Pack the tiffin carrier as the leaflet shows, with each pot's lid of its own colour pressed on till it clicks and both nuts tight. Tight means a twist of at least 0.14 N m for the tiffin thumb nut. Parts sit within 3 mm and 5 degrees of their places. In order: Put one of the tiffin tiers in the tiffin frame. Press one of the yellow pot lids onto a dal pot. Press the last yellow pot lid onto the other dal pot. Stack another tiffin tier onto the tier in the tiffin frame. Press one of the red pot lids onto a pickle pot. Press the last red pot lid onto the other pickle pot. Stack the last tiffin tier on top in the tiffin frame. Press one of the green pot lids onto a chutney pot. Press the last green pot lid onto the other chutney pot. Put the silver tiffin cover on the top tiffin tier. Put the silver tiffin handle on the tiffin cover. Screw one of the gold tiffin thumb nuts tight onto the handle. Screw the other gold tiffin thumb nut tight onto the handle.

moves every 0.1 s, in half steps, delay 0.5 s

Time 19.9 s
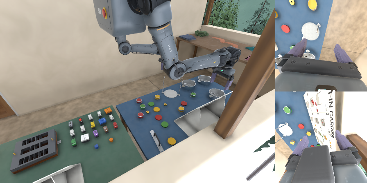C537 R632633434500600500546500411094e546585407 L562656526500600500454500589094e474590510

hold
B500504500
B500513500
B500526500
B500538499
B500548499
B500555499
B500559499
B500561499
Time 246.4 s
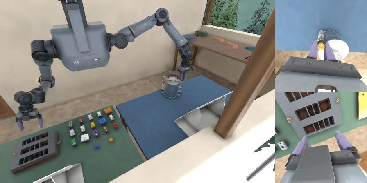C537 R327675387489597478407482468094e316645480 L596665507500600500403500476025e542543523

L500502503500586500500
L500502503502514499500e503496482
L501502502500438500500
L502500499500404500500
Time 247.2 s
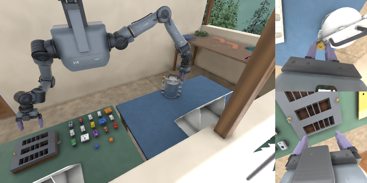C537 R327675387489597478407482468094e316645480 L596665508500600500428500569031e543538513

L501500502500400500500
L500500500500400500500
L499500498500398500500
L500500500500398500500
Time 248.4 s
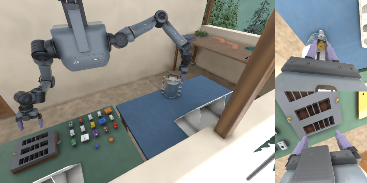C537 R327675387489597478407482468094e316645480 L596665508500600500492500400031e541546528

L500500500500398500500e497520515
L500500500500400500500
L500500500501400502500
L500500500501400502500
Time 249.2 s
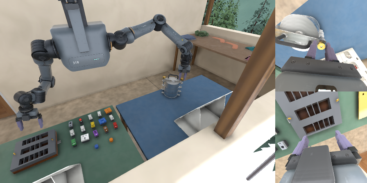C537 R327675387489597478407482468094e316645480 L596665508500600500600500491031e540554535

L500500500500406500500e496518511
L500500500500444500500
L501500502500480500500
hold
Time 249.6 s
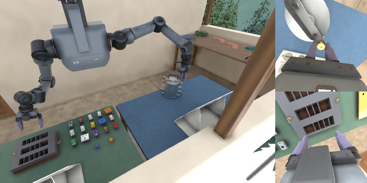C537 R327675387489597478407482468094e316645480 L596665507500600500571500570031e539557537

hold
hold
hold
L500500500500544500500
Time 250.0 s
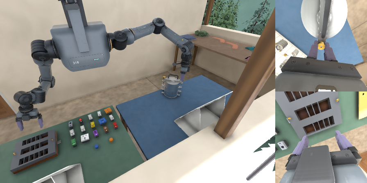C537 R327675387489597478407482468094e316645480 L596665507500600500533500594024e539560539

L500500500500588500500
L500500500500600500500
L500500500500600500500
L500500500500600500500
L500500500500602500500
L500500500500602500500
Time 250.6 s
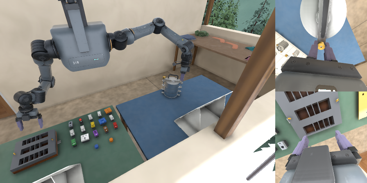C537 R327675387489597478407482468094e316645480 L596665507500600500554500584024e539558538

L500500500500600500500e502490493
L500500500500600500500
L497500500500602500500
L497502500500602500500
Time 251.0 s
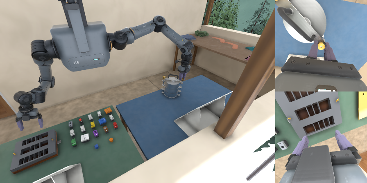C537 R327675387489597478407482468094e316645480 L596665508500600500597500523024e540555536

L498502501500600500500
L498502501500600500500
L498502501500602500500
L498502501500600500500
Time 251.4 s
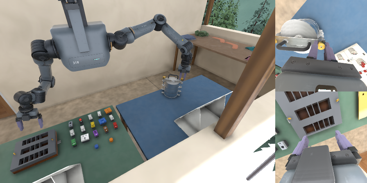C537 R327675387489597478407482468094e316645480 L596665507500600500590500456024e540553534

L498502501500600500500e502488487
L497502503500602500500
L497502503500600500500
L497502503500600500500
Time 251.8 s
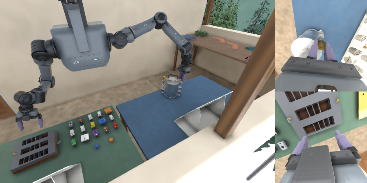C537 R327675387489597478407482468094e316645480 L596665507500600500523500403024e541548530

L497502503500602500500
L497502503500600500500
L498502504500600500500
L498502504501600502500
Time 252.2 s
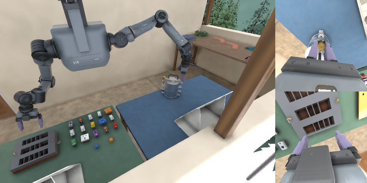C537 R327675387489597478407482468094e317645480 L596665507500600500448500415024e542545526

L498502504503600500500
L500502503502600499500
L500502503500602500514e502490475
L500502503500602500507
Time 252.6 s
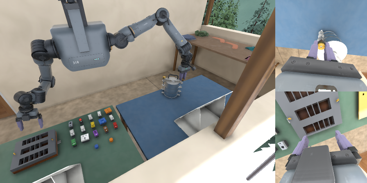C537 R327675387489597478407482468094e317645480 L596665507500600499403500476024e542541521

L500502503502586499500
L500502503502514499500
L500500500500438500500
L501500502500404500500
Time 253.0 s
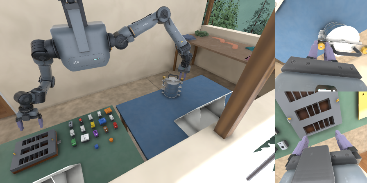C537 R327675387489597478407482468094e316645480 L596665507500600500414500551024e543538514

L501500502500398500500
L500500500500398500500
L500500500500400500500
L502500499500400500500
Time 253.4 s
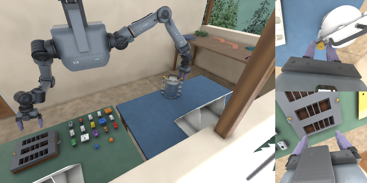C537 R327675387489597478407482468094e316645480 L596666508500600500434500575031e543538513

L500500500500400500500
L500500500500400500500
L500500500500398500500e496520530
L500500500500398500500
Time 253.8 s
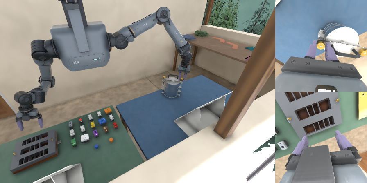C537 R327675387489597478407482468094e316645480 L596666508500600500400500507031e542541519

L500500500500400500500
L500500500501400502500
L500500500500400500500
L500500500500400500500
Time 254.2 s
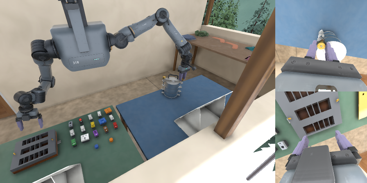C537 R327675387489597478407482468094e317645480 L596666507500600500424500435031e542544526

L500500500500400500500
L500500500500400500500
L500500500500400500500
L500500500501398502500
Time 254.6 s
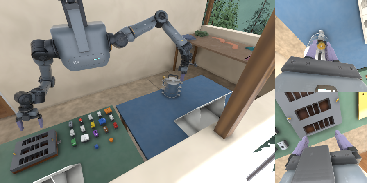C537 R327675387489597478407482468094e317645480 L596666507500600500482500402031e541547529

L500500500501398502500
L500500500500400500500e496522517
L498500501500400500500
L500500500500400500500
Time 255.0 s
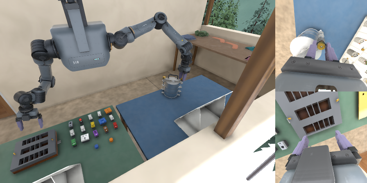C537 R327675387489597478407482468094e317645480 L596666507500600500564500423031e540551533

L500500500500400500500
L500500500500400500500
L500500500500400500469
L500500500500398500500
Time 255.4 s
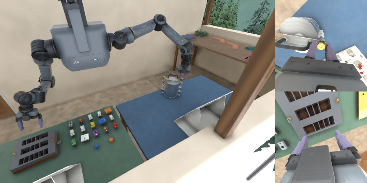C537 R327675387489597478407482468094e316645480 L596666508500600500600500491031e540555536

L500500500500406500500
L500500500500442500500
hold
hold
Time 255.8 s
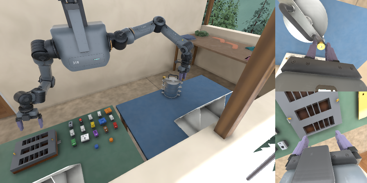C537 R327675387489597478407482468094e316645480 L596666508500600500577500563031e539558538

hold
hold
hold
L501500502500544500500
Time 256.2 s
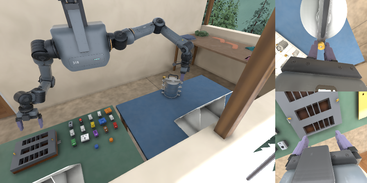C537 R327675387489597478407482468094e316645480 L596666507500600500534500594025e539559539

L501502502500586500500
L501502502500598500500
L500502500500600500500e502490493
L500502500500602500500
L500502500500602500500
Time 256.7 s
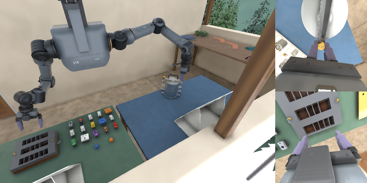C537 R327675387489597478407482468094e316645480 L596666507500600500546500589025e539559538

L500502500500602500500
L500502500500600500500
L500502500500600500500
L499502498500602500500e502492493
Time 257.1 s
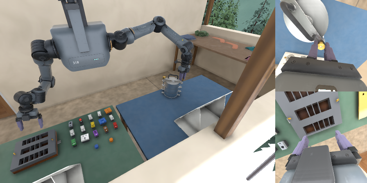C537 R327676388489597478407482468094e316645480 L596666508500600500595500532025e540556537

L497502500500602500500
L497502500500600500500
L497502500500600500500
L497502500500600500500
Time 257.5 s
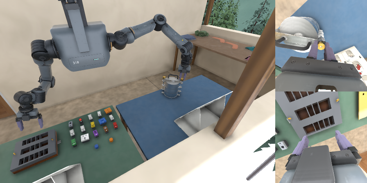C537 R327675387489597478407482468094e316645480 L596666508500600500594500465025e540553535

L497502500500602500500
L497502503500602500500
L497502503500600500500
L497502503500600500500
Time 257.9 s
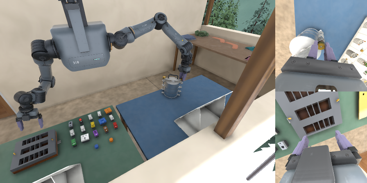C537 R327675387489597478407482468094e316645480 L596666507500600500542500409025e541551532

L497502503500602500500
L497502503500600500500
L497502503500600500500e503488482
L497502503502600499500
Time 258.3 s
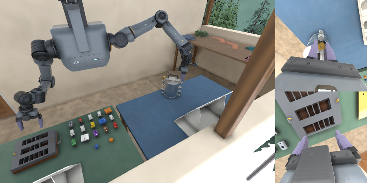C537 R327675387489597478407482468094e316645480 L596666507500600500457500410025e542546527

L498502504502602499500
L498502504500602500500
L500502503500600500500
L500502503502600499515
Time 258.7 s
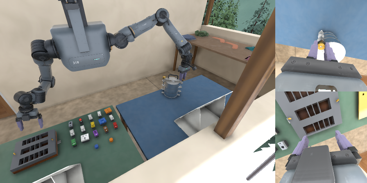C537 R327675387489597478407482468094e316645480 L596666507500600500406500466025e542542523

L500502503502600499506
L500502503500586500500
L500502503500514500500
L500502503502438499500e497508527
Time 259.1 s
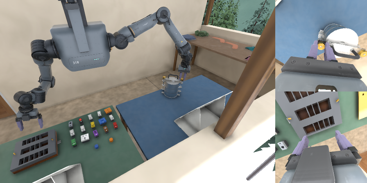C537 R327675387489597478407482468094e316645480 L596666507500600499410500543025e543539516

L500502500500404500500
L502500499500400500500
L501498502500400500500
L500500500500400500500
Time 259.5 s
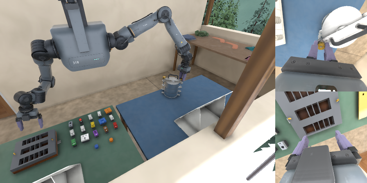C537 R327675387489597478407482468094e316645480 L596666507500600500444500583029e544538511

L500502500500400500500
L500500500500398500500
L500498500500398500500
L500500500500400500500
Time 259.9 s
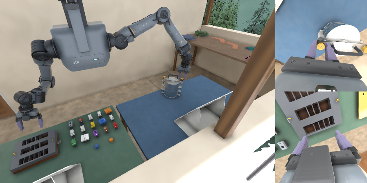C537 R327675387489597478407482468094e316645480 L596666508500600500402500517031e543540519

L500502500500400500500
L500500500500400500500
L500500500501400502500
L502500499500400500500
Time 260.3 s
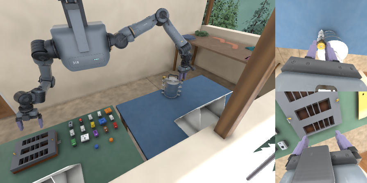C537 R327675387489597478407482468094e316645480 L596666508500600500418500443031e542543524

L500500500500400500500
L498500501500398500500e497520518
L500500500500400500500
L500500500500400500500
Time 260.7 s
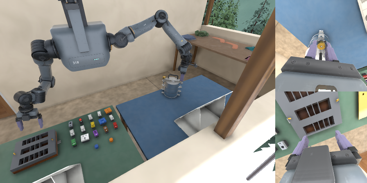C537 R327675387489597478407482468094e316645480 L596666508500600500472500404031e541546528

L500500500500400500500
L502500499500400500500
L500500500501398502500
L500500500500398500500
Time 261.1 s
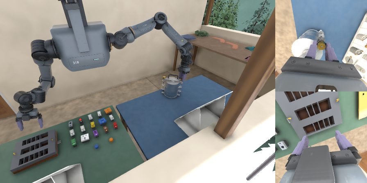C537 R327675387489597478407482468094e316645480 L596666508500600500548500412031e541550532

L500500500500400500500
L500500500500400500500
L500500500500400500500e498520513
L500500500500398500469
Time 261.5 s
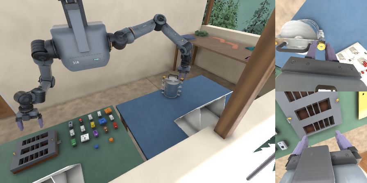C537 R327675387489597478407482468094e316645480 L596666507500600500598500481031e540554535

L500500500500398500500
L500500500500408500500
L500500500500444500500
L500500500500480500500
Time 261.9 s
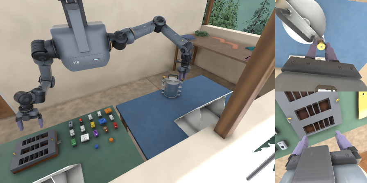C537 R327675387489597478407482468094e316645480 L596666508500600500583500555031e540558537

hold
hold
hold
hold
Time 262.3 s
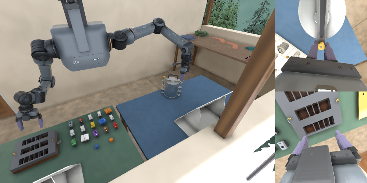C537 R327675387489597478407482468094e317645480 L596666507500600501534500594024e539560538

L500500500500544500500
L500500500500588500500
L500500500500600500500
L500500500500600500500
L500500500500600500500
L500500500500600500500e502492493
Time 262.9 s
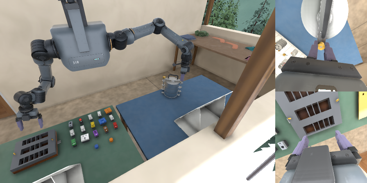C537 R327675387489597478407482468094e317645480 L596666507500600500537500593024e539559538

L499500498500602500500
L499500498500602500500
L499500498500600500500
L497500500500600500500
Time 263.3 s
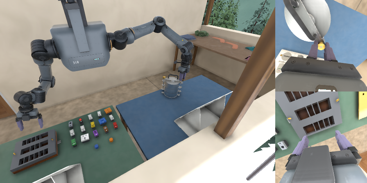C537 R327675387489597478407482468094e317645480 L596666508500600500591500541024e540556536

L497500500500602500500
L498502501501602502500
L498502501501600502500
L498502501500600500500e502490490
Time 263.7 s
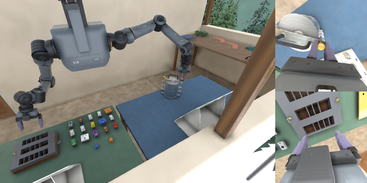C537 R327675388489597478407482468094e316645480 L596666508500600500594500465024e540553534

L498502501500600500500
L497502503500602500500
L497502503500602500500
L497502503500600500500
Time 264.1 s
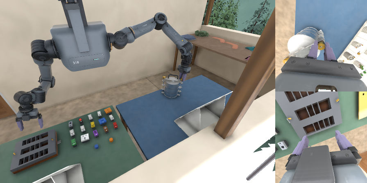C537 R327675387489597478407482468094e316645480 L596666507500600500542500409024e541549531

L497502503500600500500
L497502503500600500500
L498502504500600500500
L498502504503602500500
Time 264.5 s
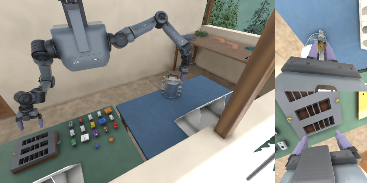C537 R327675387489597478407482468094e316645480 L596666507500600500475500403024e541547529

L498502504502602499500e503488479
L498502504500600500500
L498502504500600500500
L500502503502600499515
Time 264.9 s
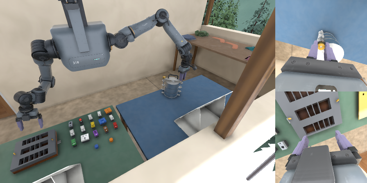C537 R327675387489597478407482468094e316645480 L596666507500600499410500457024e542543523

L500502503502600499507
L500502503502586499500
L500502500500516500500
L502498499500438500500
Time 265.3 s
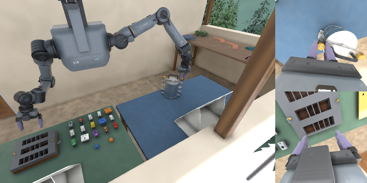C537 R327675387489597478407482468094e316645480 L596666507500600499406500533024e543540517

L500498500500404500500
L500500500500398500500
L500500500500398500500
L501500502500400500500e495516534
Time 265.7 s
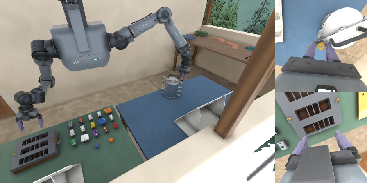C537 R327675387489597478407482468094e316645480 L596667508500600500444500583035e544538512

L501500502500400500500
L500500500500400500500
L500500500500400500500
L500500500500400500500
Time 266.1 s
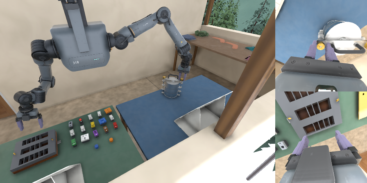C537 R327675388489597478407482468094e316645480 L596666507500600500407500536031e543540517

L498500501501400502500
L500500500500398500500
L500500500500398500500
L500500500500400500500
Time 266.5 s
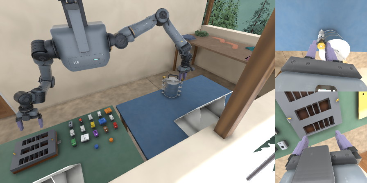C537 R327675387489597478407482468094e316645480 L596666507500600500413500451031e542544525

L500500500500400500500
L500500500500400500500
L500500500500400500500
L500500500500400500500
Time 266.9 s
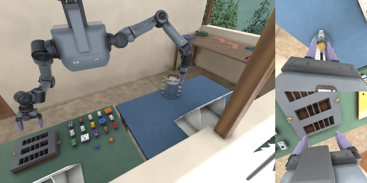C537 R327675387489597478407482468094e316645480 L596666508500600500463500407031e541547528

L500500500500400500500e499522514
L500500500500398500500
L500500500500398500500
L500500500500400500500
